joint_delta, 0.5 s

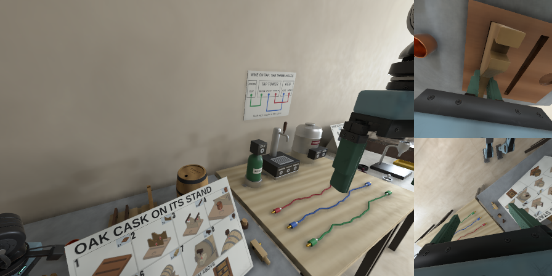R joints 6 137 50 108 -39 96 -132, 355 -247 437, 0 0 -100, 0 100 0, 110. L joints 93 81 -83 115 -105 88 -45, 388 465 67, -3 18 -98, -99 -16 0, 16. Torso joints 450. Base. Camera 181 0 565, 94 0 -34, 0 -100 0

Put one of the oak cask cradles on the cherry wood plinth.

R500500500500500500500500 L496495497504489502510485 B500500500
